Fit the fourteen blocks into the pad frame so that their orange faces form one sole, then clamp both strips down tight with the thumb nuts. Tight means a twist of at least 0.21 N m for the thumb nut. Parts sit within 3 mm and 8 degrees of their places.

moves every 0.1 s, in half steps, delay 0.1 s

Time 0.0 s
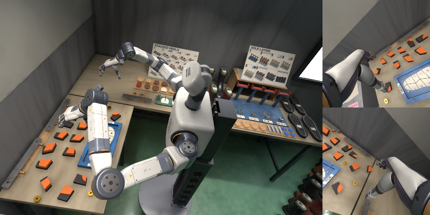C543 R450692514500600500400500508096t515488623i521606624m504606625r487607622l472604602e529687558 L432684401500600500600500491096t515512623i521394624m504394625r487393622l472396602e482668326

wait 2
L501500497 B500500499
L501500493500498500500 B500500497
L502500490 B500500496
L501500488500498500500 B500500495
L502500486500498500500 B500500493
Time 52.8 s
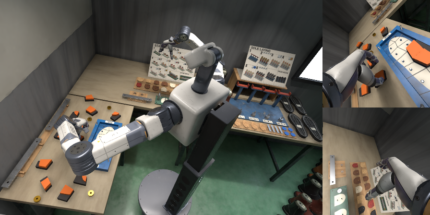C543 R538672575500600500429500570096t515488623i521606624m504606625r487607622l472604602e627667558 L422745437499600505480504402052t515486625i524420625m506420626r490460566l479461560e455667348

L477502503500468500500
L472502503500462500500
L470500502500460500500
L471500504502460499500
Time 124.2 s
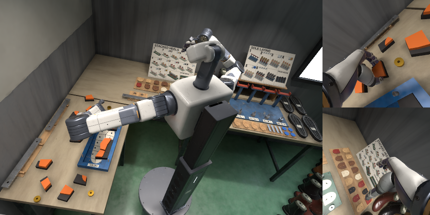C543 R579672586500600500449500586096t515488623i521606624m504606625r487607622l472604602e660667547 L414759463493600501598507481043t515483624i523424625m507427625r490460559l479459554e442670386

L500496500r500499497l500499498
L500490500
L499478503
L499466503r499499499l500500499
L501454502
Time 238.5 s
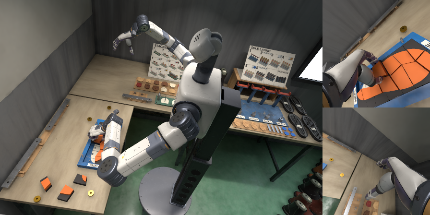C543 R466658539500600500403500524096t515488623i521606624m504606625r487607622l472604602e551653570 L445752434500600498599500487040t515482624i523425625m506428625r490457556l478459551e483690350

L501502502
L501502502501500502500
hold
hold
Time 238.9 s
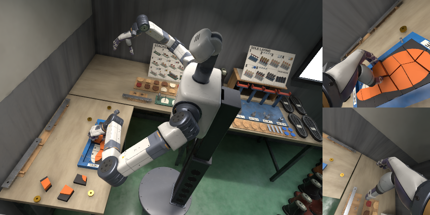C543 R466658539500600500403500524096t515488623i521606624m504606625r487607622l472604602e551653570 L445752434498600498599501487040t515482624i523425625m506428625r490457556l478459551e483691350

hold
Lt501489498i499505499m500505498
Lt500499500i500501500m500501500
L502498499t500502500i500498500m500498500
Lt500504500i500496500m500496500
Lt500507500i500492500m500490500r500501502l500501502
Lt500505500i500495500
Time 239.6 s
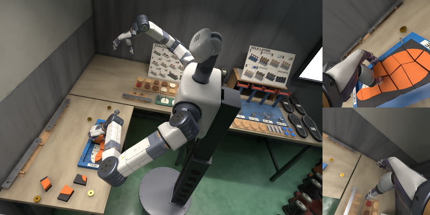C543 R466658539500600500403500524096t515488623i521606624m504606625r487607622l472604602e551653570 L445752434498600498599502487047t515486624i523422625m506425625r490457556l478459551e483691350

Lt500502500r500502506l500502505
Lr500501504l500501503
L500498500t500503500i500497500m500497500
L500492500r500500502l501500502
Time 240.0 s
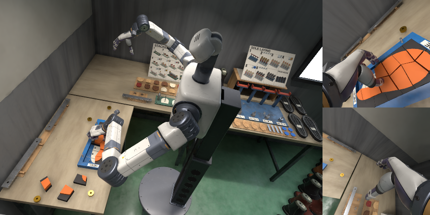C543 R466658539500600500403500524096t515488623i521606624m504606625r487607622l472604602e551653570 L445752434498600498599501487057t515489624i523418626m506417625r490459562l478461556e483691350

L499480498t500502500
L498468496r500500502
L489464483500502500500r500500502l500500502
L474470462500506500500r500500502
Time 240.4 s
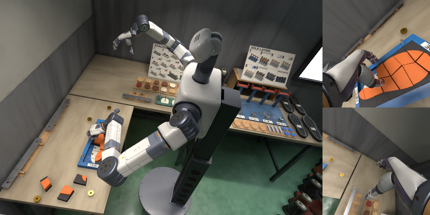C543 R466658539500600500403500524096t515488623i521606624m504606625r487607622l472604602e551653570 L445747434498600498599502486062t515492624i523415626m506415625r490459564l479461558e482688348

L461480441500512500500e504460442
L454490427499514498500
L449494421499516498500
L448498419502516499500
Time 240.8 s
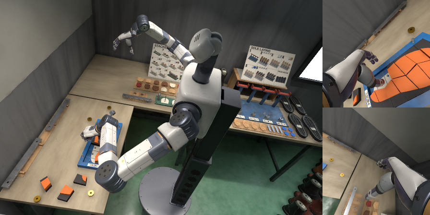C543 R466659539500600500403500524096t515488623i521606624m504606625r487607622l472604602e551653570 L438744424498600498598501480062t515492624i523415626m506415625r490459566l479461559e483682339

L447498422502516499500e521458444
L446498420500516500500
L445498418500516500500
L448502419500516500500
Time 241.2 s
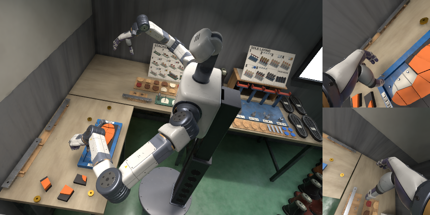C543 R466658539500600500403500524096t515488623i521606624m504606625r487607622l472604602e552652570 L426743405499600498594501467062t515492624i523415626m506415625r490459566l479461559e489672325

L446500420500516500500
L446500420502516499500
L446498420502516499500
L446498420500516500500e501472488
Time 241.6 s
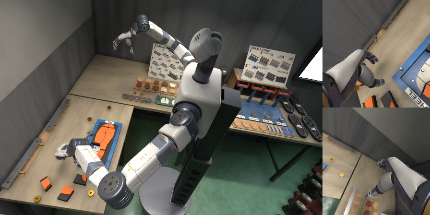C543 R466658539500600500403500524096t515488623i521606624m504606625r487607622l472604602e552652570 L415743388499600499590500456062t515492624i523415626m506415625r490459566l479461559e491667320

L446498420500516500500
L445498418500516500500
L450502424500516500500
L457508432500514500500
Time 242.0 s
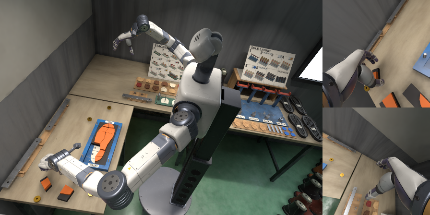C543 R466658539500600500403500524096t515488623i521606624m504606625r487607622l472604602e551652570 L404743371500600499584500446062t515492624i523415626m506415625r490459566l479461559e490664320

L468520451500510500500
L482532473
L492534488
L498526496498502501500
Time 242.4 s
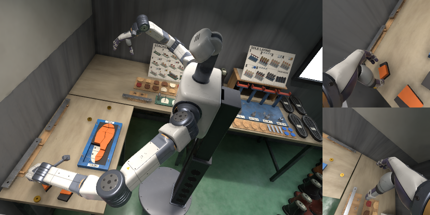C543 R466658539500600500403500524096t515488623i521606624m504606625r487607622l472604602e551652570 L398747363500600500581500442062t515492624i523415626m506415625r490459566l479461559e489668323

L499514498
hold
hold
hold
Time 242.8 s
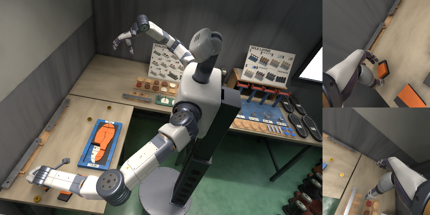C543 R466658539500600500403500524096t515488623i521606624m504606625r487607622l472604602e551652570 L398750362499600499581500441062t515492624i523415626m506415625r490459566l479461559e488670324

Lt500498500m500501500
L499500503t500492500i500503500m500504500r500500499l500500499
L500504504t500498500i500501500m500501500r500500501l501500500
L500506504t500492500i500505500m500504500r500500499l500500499
L500508504t500499500i500503500m500502500r500500501l500500501
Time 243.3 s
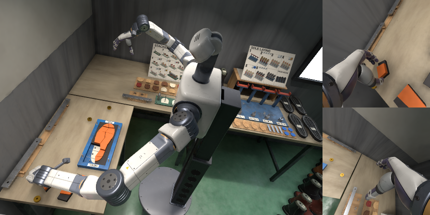C543 R466658539500600500403500524096t515488623i521606624m504606625r487607622l472604602e551652570 L398751363499600499581500441056t515487624i523417626m506417625r490460566l479461559e488670325

L499510503t500494500i500503500m500504500r500500499l501500500
L501512502t500502500m501500500r500500501l500500501
L500510500
L498510501m500499500
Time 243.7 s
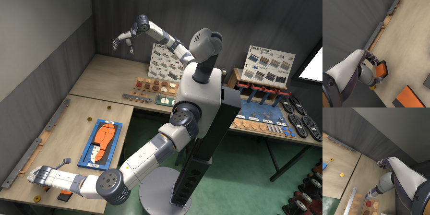C543 R466658539500600500403500524096t515488623i521606624m504606625r487607622l472604602e551652570 L398753363499600499581500441048t515483625i523420626m506420625r490459565l479461559e488671326

L500510500
L501510502t500501500
L500510500
L498508501
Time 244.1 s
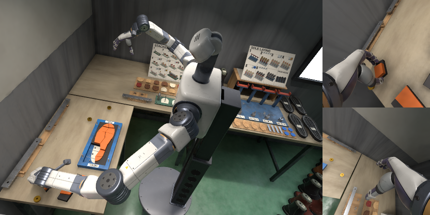C543 R466658539500600500403500524096t515488623i521606624m504606625r487607622l472604602e551652570 L398755364499600499581500441052t515487625i523420626m506420625r490459566l478461560e487673327

hold
L500502500
hold
L500500500
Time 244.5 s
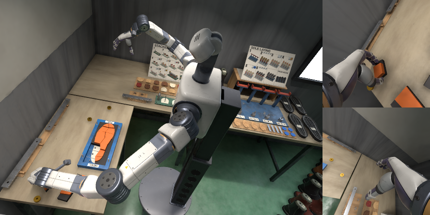C543 R466658539500600500403500524096t515488623i521606624m504606625r487607622l472604602e551652570 L398756364499600499581500441052t515487625i523420626m506420625r490459566l478461560e487673327

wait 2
Lt500495500i500505500m500505500
hold
Lt500495500i500505500m500505500
Lt500496500i500505500m500505500
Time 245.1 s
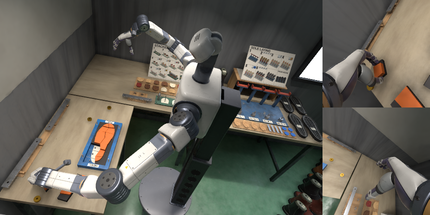C543 R466658539500600500403500524096t515488623i521606624m504606625r487607622l472604602e551652570 L397756364499600499581500441043t515483625i523424626m506424625r490459566l478461560e487673327

Lt500496500i500505500m500505500
Lt500496500i500506500m500501500
Lt500500499i500506500
Lt500494499i500503499m500504499r500500499l501500499
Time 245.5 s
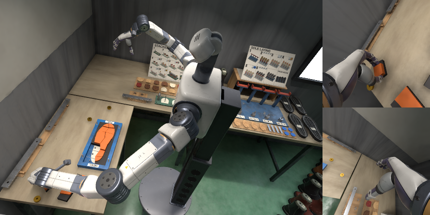C543 R466658539500600500403500524096t515488623i521606624m504606625r487607622l472604602e551652570 L397756364499600499581500441037t515480625i524429626m506427626r490459566l478461560e487673327

Lt501487497i499505498m500507498r500500497l501500497
Lt502481496i499507498m500509497
Lr500500497l501500497
Li499508498r500500497
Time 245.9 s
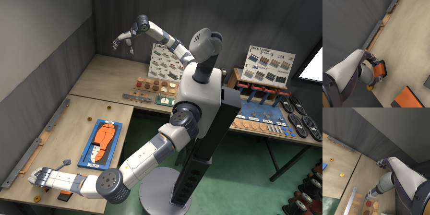C543 R466658539500600500403500524096t515488623i521606624m504606625r487607622l472604602e551652570 L398756364499600499581500441034t515478624i523430625m506429625r490460563l479461557e487673327

Ll500500498
Lr500500497l500500498
hold
Lr500499497l500499498
hold
Lt501487498i500506499m500506499l500500499
